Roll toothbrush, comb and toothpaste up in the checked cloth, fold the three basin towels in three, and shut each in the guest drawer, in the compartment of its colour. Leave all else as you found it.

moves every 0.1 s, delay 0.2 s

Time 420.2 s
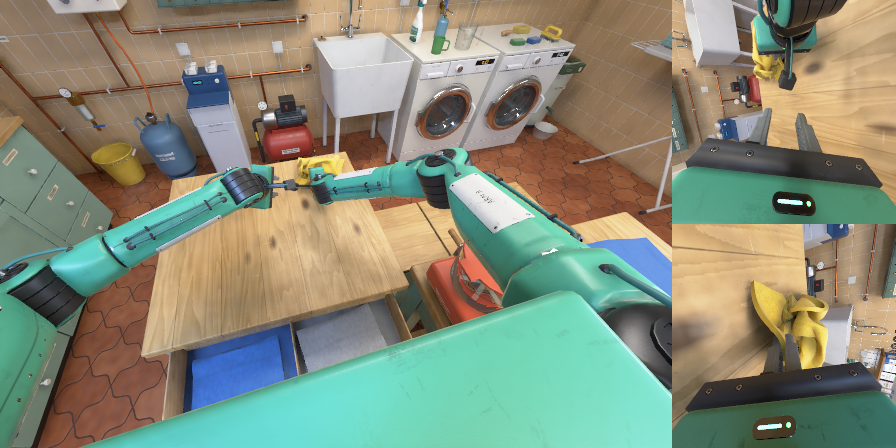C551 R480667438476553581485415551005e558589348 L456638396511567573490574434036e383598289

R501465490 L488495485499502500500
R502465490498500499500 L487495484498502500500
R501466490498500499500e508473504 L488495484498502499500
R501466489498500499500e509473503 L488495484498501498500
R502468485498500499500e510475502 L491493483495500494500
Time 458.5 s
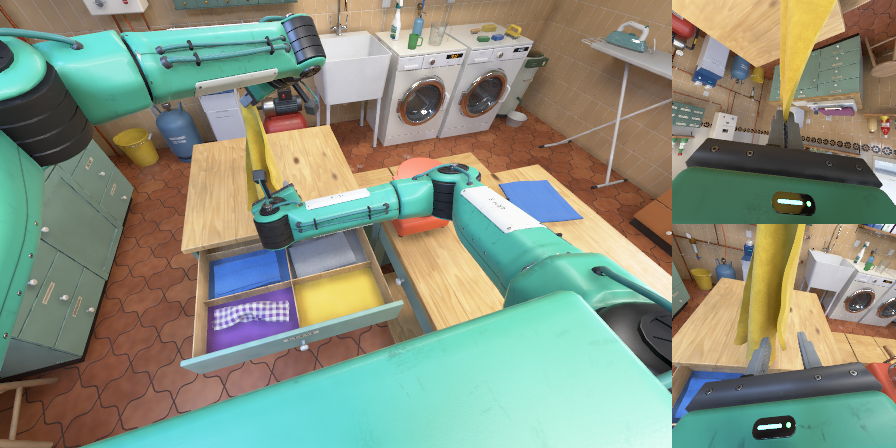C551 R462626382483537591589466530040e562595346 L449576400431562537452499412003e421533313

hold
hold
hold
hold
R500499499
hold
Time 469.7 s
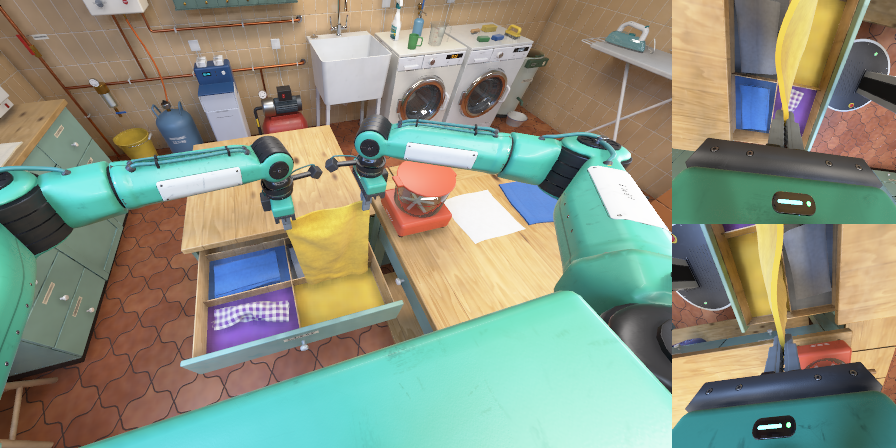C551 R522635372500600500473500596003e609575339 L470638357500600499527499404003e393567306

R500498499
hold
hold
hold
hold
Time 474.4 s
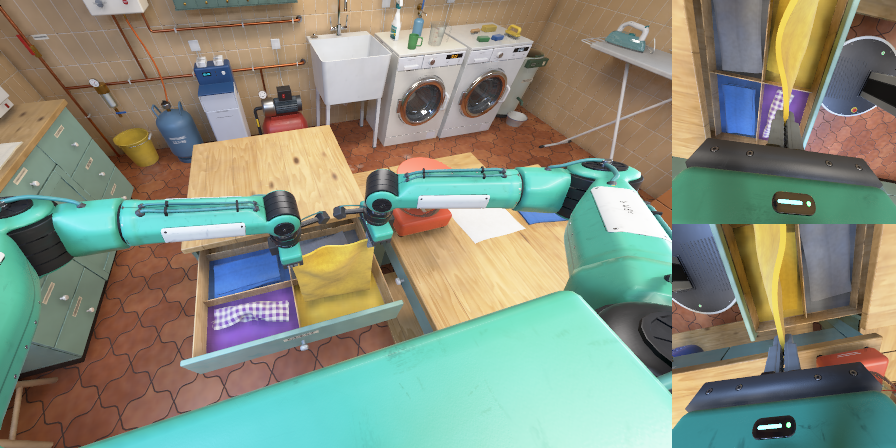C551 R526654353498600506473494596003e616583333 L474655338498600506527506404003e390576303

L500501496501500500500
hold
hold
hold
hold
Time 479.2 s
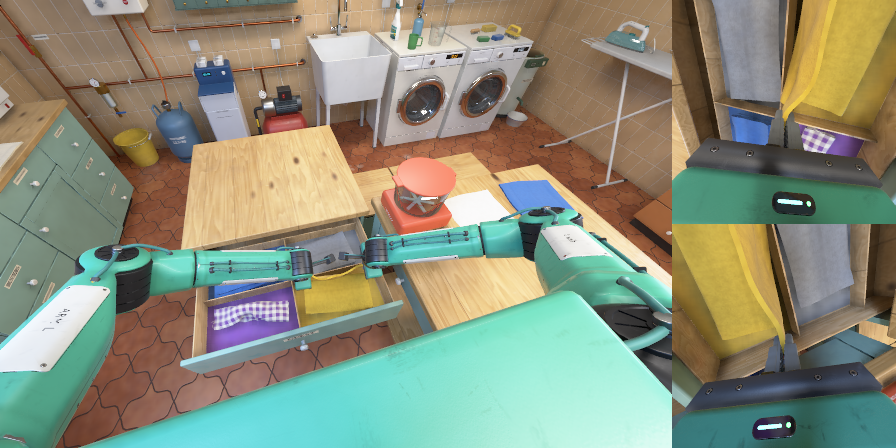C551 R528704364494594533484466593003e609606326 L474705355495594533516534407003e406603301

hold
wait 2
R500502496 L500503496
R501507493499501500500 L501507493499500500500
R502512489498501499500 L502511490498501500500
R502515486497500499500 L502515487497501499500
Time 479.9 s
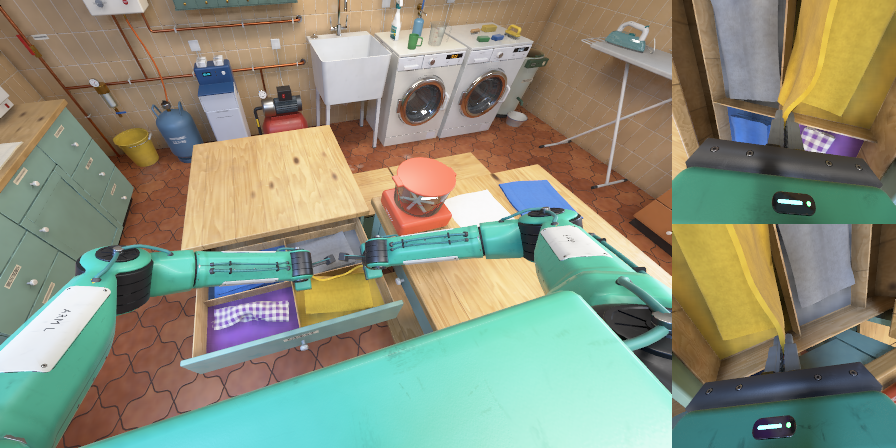C551 R528705364494594533484466593003e609607326 L474706354495594533516533407003e407604301

R503516485497500499500 L502517485496500499500
R503516485496501500500e495504500 L503516485496500499500
R503515483494501499500e495503501 L504515484494501499500
R502513483492500499500 L503514483492501499500
R503512481490500498500 L503512482491500499500
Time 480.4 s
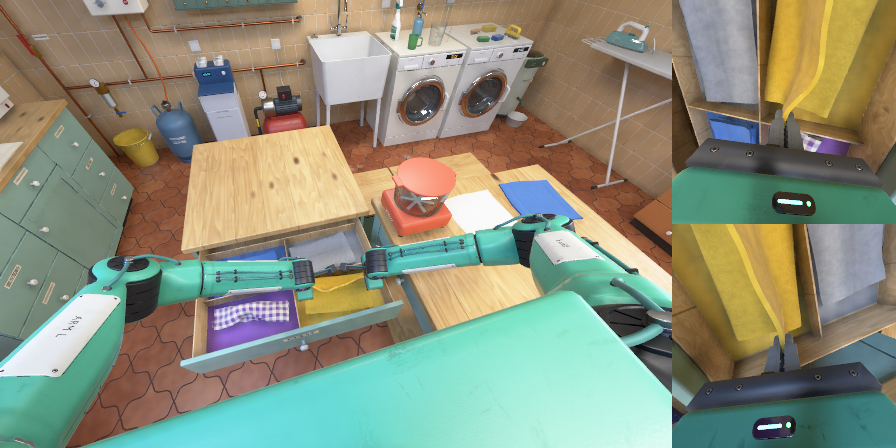C551 R529714357496596527485473595003e608610325 L476715348496596526515526405003e409609299

R503511481490500498500 L502511482490500498500
R502508484491500499500 L502509485491500498500
R502505489493500499500 L501506489493500499500
R501502494 L501502493
L500500497
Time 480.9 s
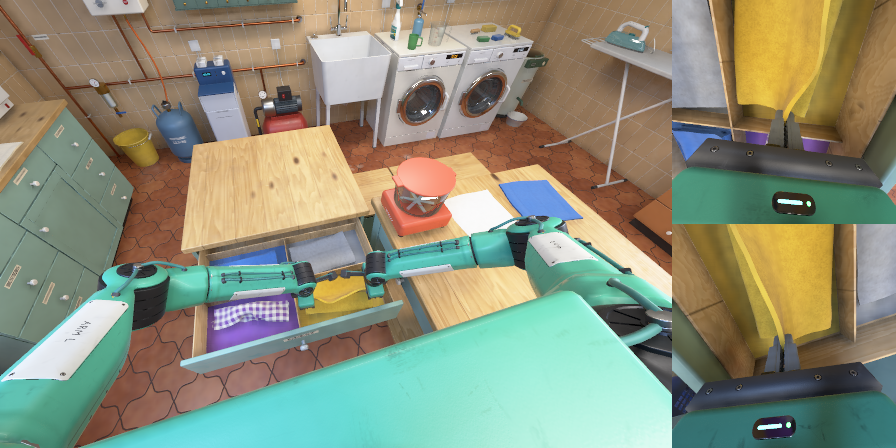C551 R531720348498599510485489598003e606611325 L477721340499599510515510402003e411612297

hold
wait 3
R499499499500500500515 L499499499500500500515
R500499499500500500513 L499499499500500500513
hold
hold
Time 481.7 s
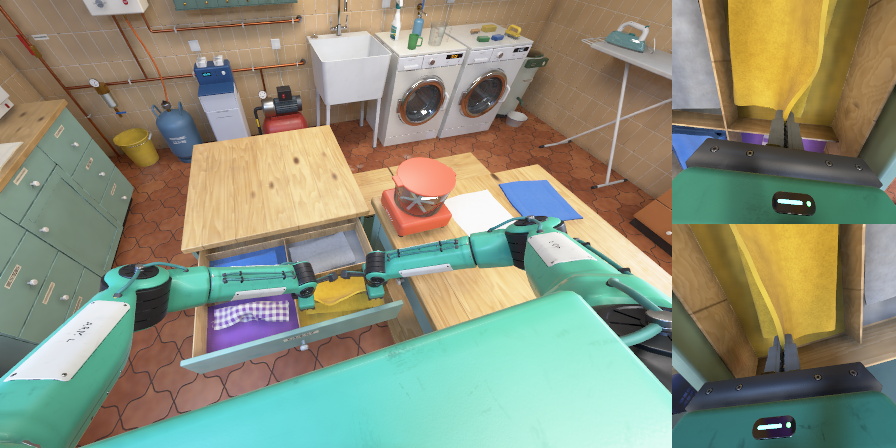C551 R531721347499600509484491598007e605612325 L477722339499600508515508402003e411613297

R499499499
hold
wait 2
R500492499 L500493499e499494503
R500484499 L500484499e495489505
R500474499 L500474499e491485506
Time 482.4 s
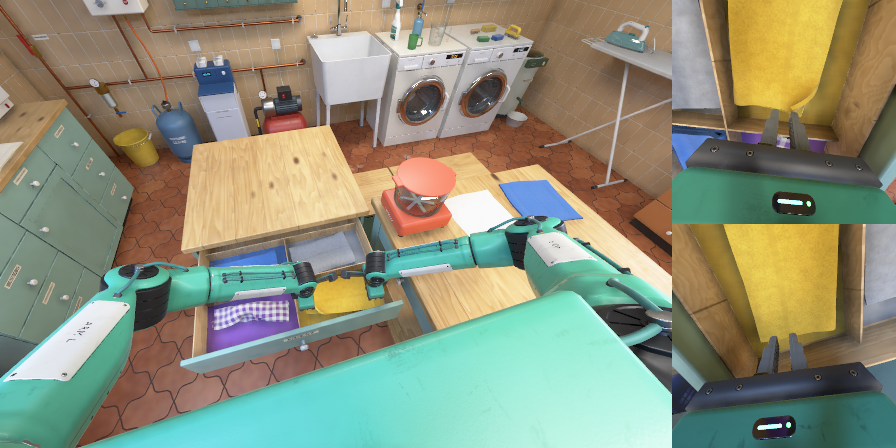C551 R531721347499600509484491598016e605612325 L477722339499600508515508402016e411613297

R499468499 L500468499e488483506
R499464500 L498464499e487481506
R499464500 L497464500e487480506
R498463502 L496464501e486479505
R498464502 L495464501e487480504
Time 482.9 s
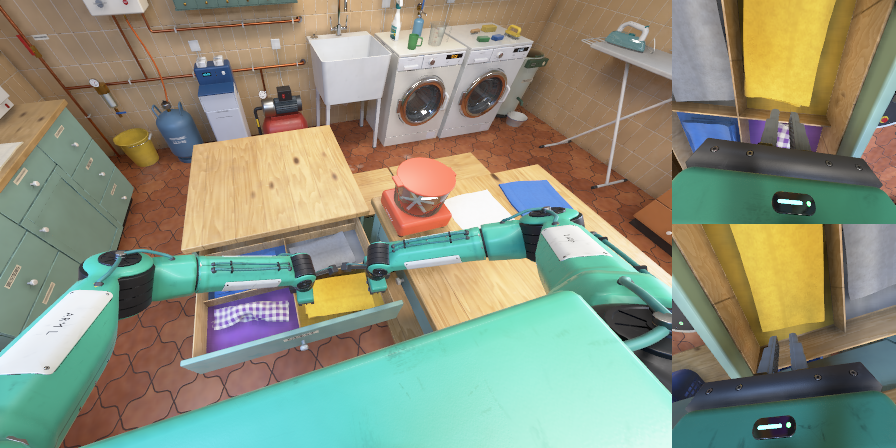C551 R531707347499600509484491598016e610605326 L477708339499600508515508402016e406605300

R498464503 L494464501e488480504
R498466502 L495465501e489480504
R498473501 L496472501
R499481501 L497481501
R499490500 L499491499
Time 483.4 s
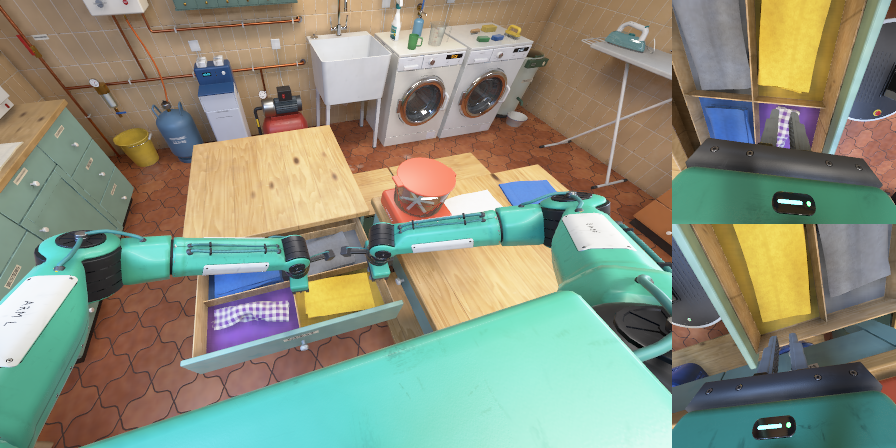C551 R530688349499600509484491598016e615597328 L475689340499600508515508402016e399593302

L499496499
hold
hold
L493501493501499500484
L485502487502498500500
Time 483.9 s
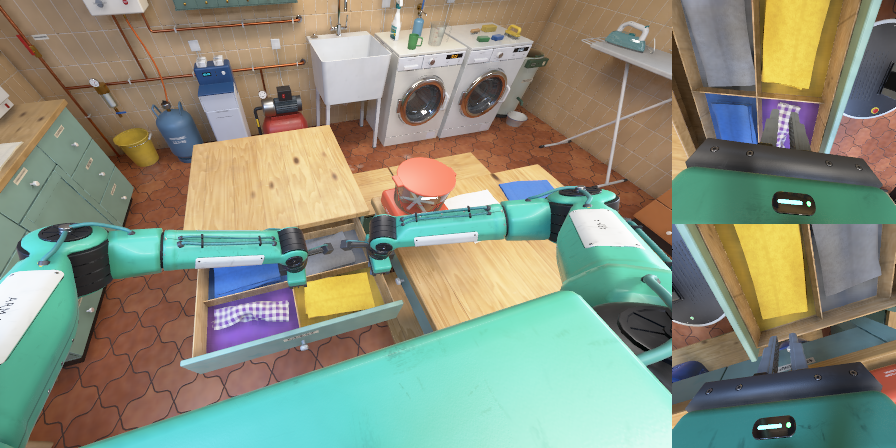C551 R530683350499600509484491598016e616594328 L474684340499600508515508402016e397590302

L475503479502498500500
L469504473503497500500
L466505470503496501500e469499479
L466505470503496501500e470498478
R500499499 L465505471503497501500e470498476
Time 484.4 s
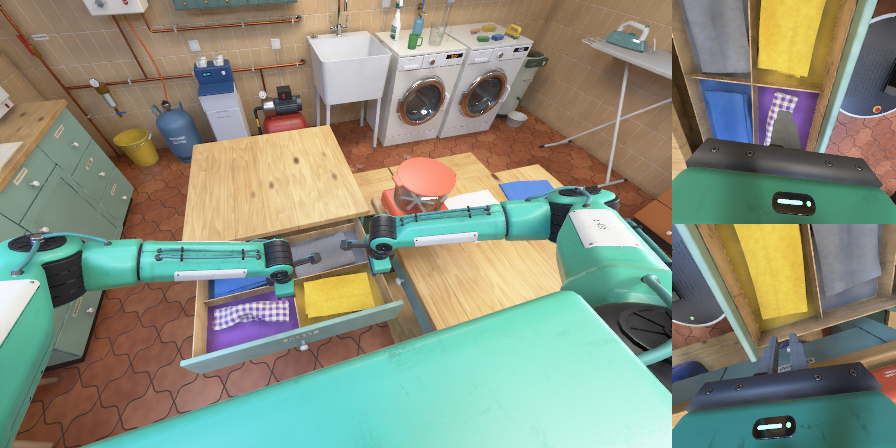C551 R530683350499600508484491598016e616594328 L465685332498599511519511402000e387591296

L464506470503497501500e470499473
L464506470503496501500
L466505471503496501500
L473504477
L482502484502499500500
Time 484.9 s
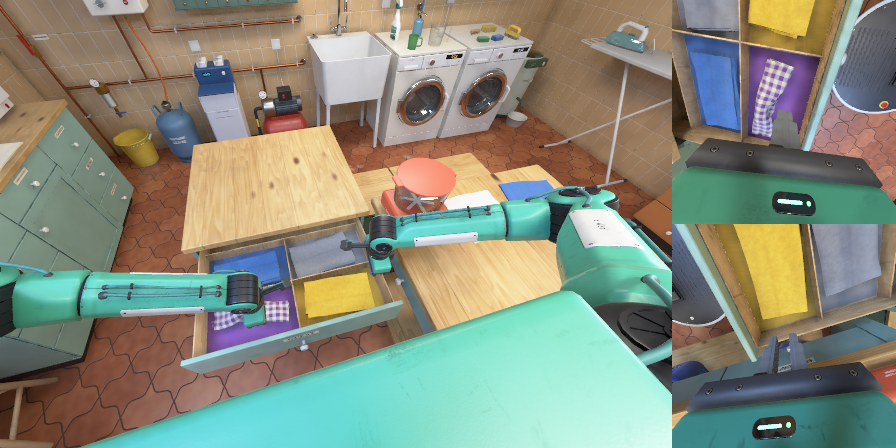C551 R530684350499600509484491598016e616595329 L446689317495598517525518405000e371590282

L491501491501499500500
hold
hold
hold
hold
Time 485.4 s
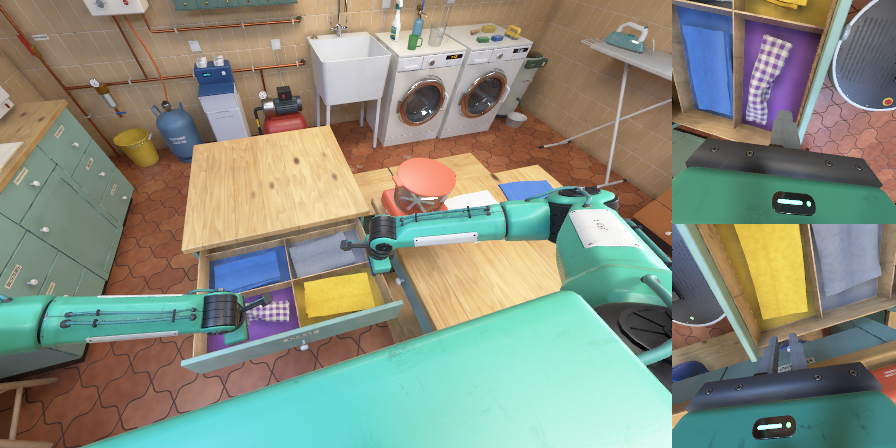C551 R530684350499600509484491598016e616595329 L438690310495598519528520406000e364590274

hold
L501499499
hold
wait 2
L505501493503500501500
L511504486506500502500
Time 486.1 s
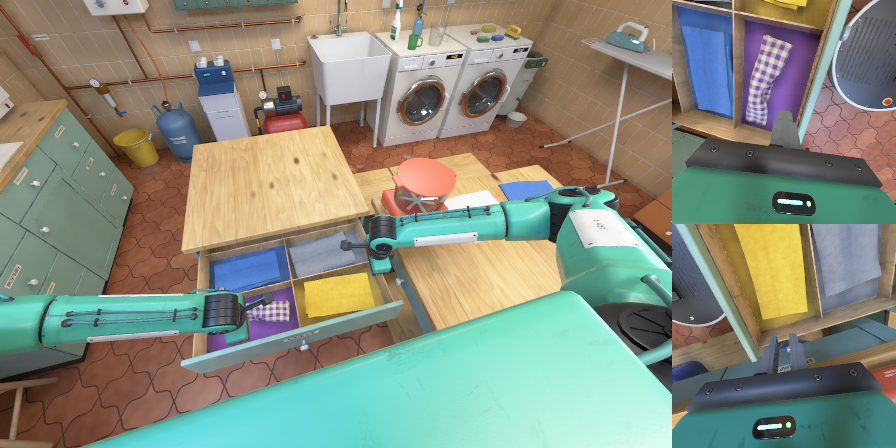C551 R530684350499600509484491598016e616595329 L438690310495598519528520406000e364590274

L519507477509500503500e510523500
L523509472512500504500e515530499
L524511470513500504500e519535497
L523514472512500503500e521536496
L518523480511500503500e521535495
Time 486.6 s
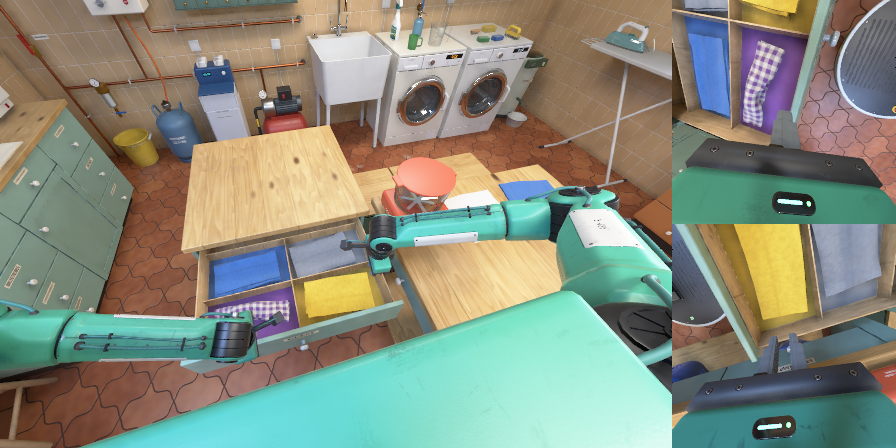C551 R530683350499600509484491598016e616594329 L445693302491595531527533409000e368599274

L511532488509500502500e520531494
L507539495507500502500e519527494
L505541498505500502500e519525494
L504534498504500501500e516519495
L502523498503500501500
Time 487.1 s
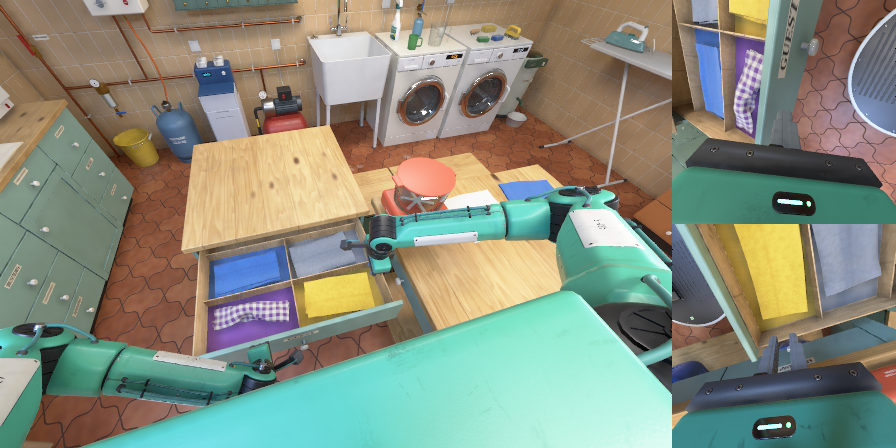C551 R530683350499600509484491598016e616594329 L453707293486587548525550417000e379617271

L501511499
hold
hold
L500499499
hold
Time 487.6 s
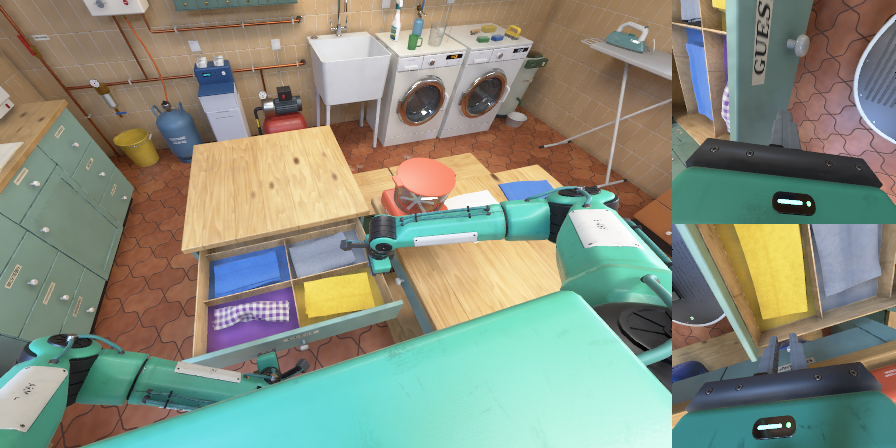C551 R530684350499600509484491598016e616595329 L455718293484584552524554419000e384624269

L499499501
L499499503
L497500507
L497500510
L496499512
L496499512
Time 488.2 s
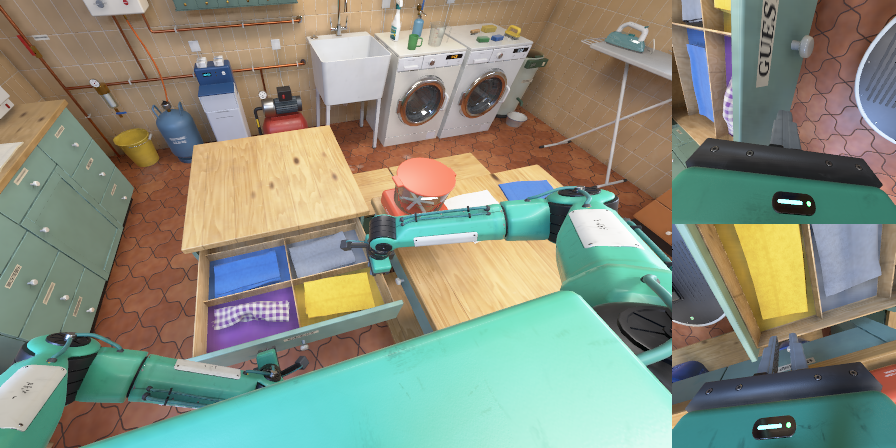C551 R530683350499600509484491598016e616595329 L454718295484584551524554419000e384623269

L496499514501500500500
L495499516e499493508
L493499522502500500500
L492499528
L491499529502500501500
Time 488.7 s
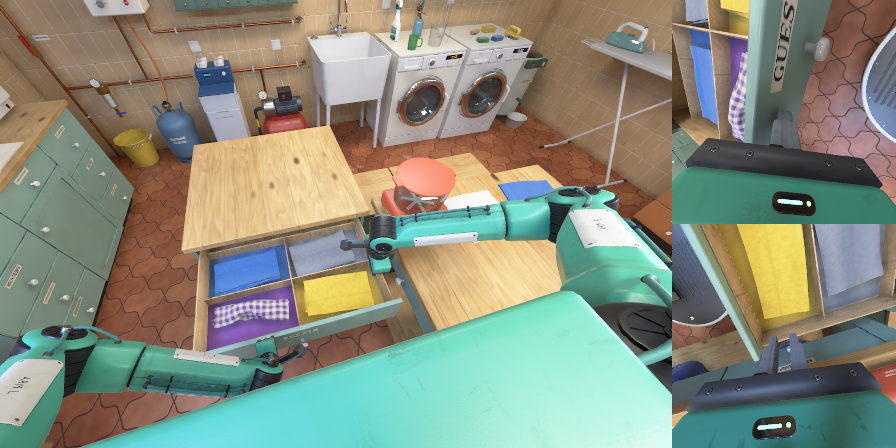C551 R530683350499600509484491598016e616595329 L452718303485584552524554419000e383621272

L491499529503500501500
L491499529e502493510
L491499529503500501500e503493511
L491499530503500501500e503494509
L491499530503499501500e503495508
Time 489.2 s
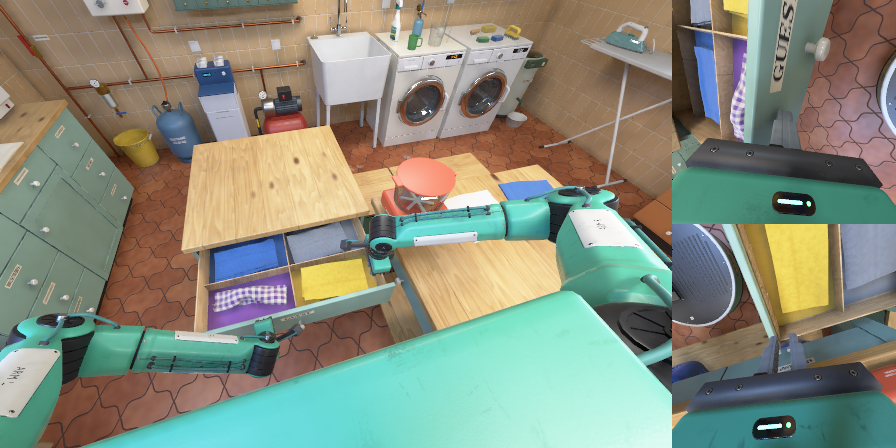C551 R530683350499600509484491598016e616595329 L448718317484583554523556421000e383617276

L491500530503499501500e504496508
L491500529503500501500e504496507
L491499529503500500500e504495507
L491499529503500500500e505496508
L491498529503500501500
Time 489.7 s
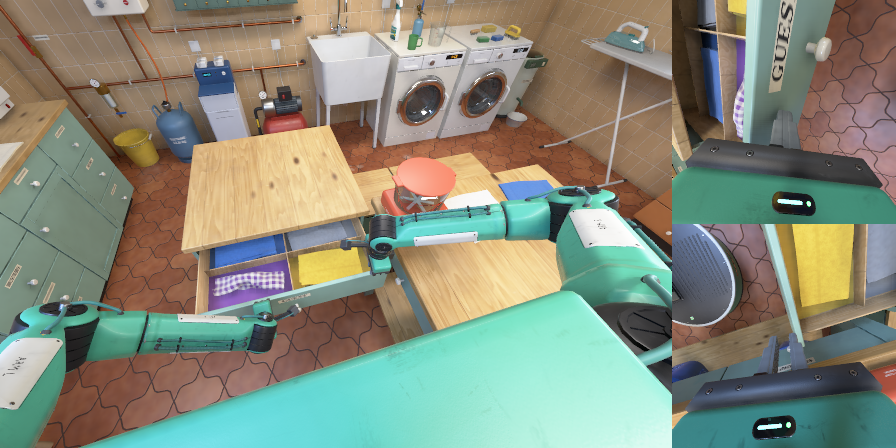C551 R530683350499600509484491598016e616595329 L444719332483580557522560423000e385615280

L491498529
L490498529503499501500
L490498529
L490498528503500501500e508496509
L490498529503500501500
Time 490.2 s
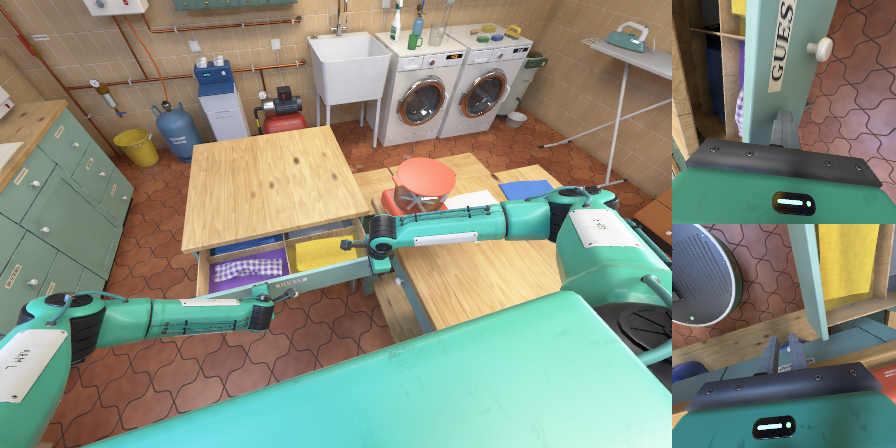C551 R530683350499600509484491598016e616595329 L440719346483578560522562425000e387613283

L490498529503499501500
L490498529503499501500
L490498528
L490498528503500501500
L490498529503499501500e512499509
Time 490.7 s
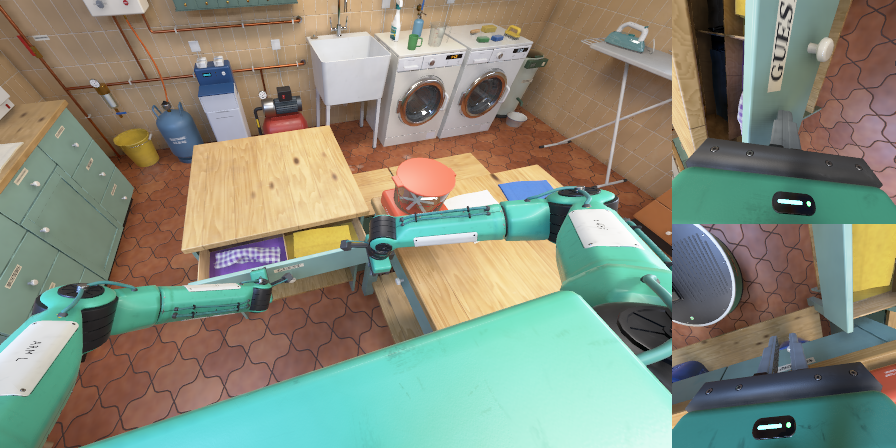C551 R530684350499600509484491598016e616595329 L436719361482576562521565427000e391612287

L490498529503499501500e514499510
L490498529e514500509
L490498528503500501500e515502508
L491498525
L492499522502499501500
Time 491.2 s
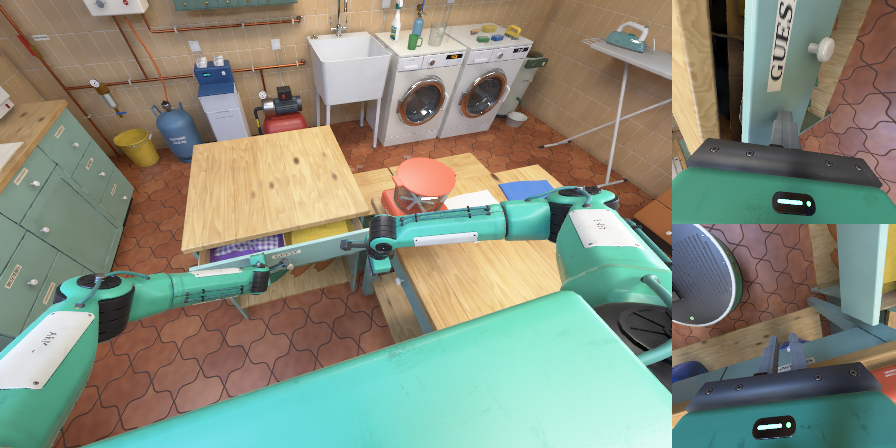C551 R530683350499600509484491598016e616594329 L432719376482574565521567429000e397611291

L493499519
L494499515
L494499513
L494499512
L495499510
